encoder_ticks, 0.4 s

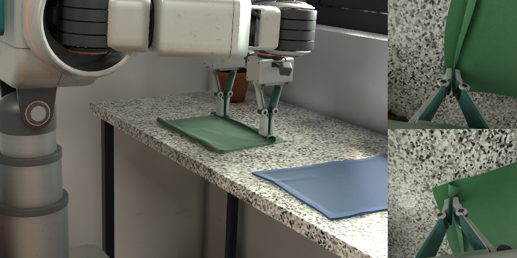R joints 90 20 -92 82 -125 105 -59, 593 -98 27, 0 0 -100, -100 3 0, 2. L joints 68 15 -58 81 115 -139 15, 603 114 27, 0 0 -100, -100 3 0, 2. Torso joints 275. Camera -355 -1319 443, 50 82 -26, 86 -51 3
3067,2271,997,2980,628,3239,1379,2,2820,2223,1385,2968,3352,465,2224,2,275

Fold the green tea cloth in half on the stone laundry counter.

3066,2271,998,2981,626,3236,1380,27,2820,2223,1386,2966,3350,466,2221,28,274
